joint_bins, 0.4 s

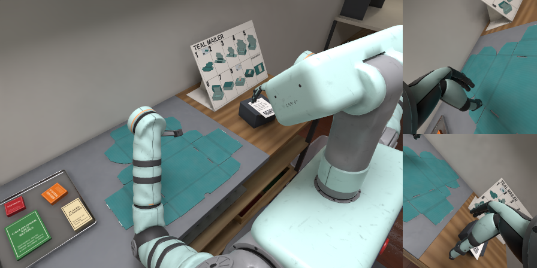R joints 9 90 20 142 105 -97 85, 369 -312 1048, 0 0 -100, 100 0 0, 81, tips 13 -10 103, 18 89 104, 3 89 105. L joints 53 8 -13 105 68 -136 65, 533 53 989, 0 1 -100, -92 38 0, 30, tips 13 -18 105, 18 -60 106, 3 -61 105. Torso joints 235. Base. Camera 20 332 1575, 52 -51 -68, -70 -72 0

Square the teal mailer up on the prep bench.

128 128 129 128 128 128 128 255 128 128 128 128 128 128 128 128 128 106 150 105 128 124 194 69 54 128 123 126 128 131 126 128 129 127 128 128 128 128
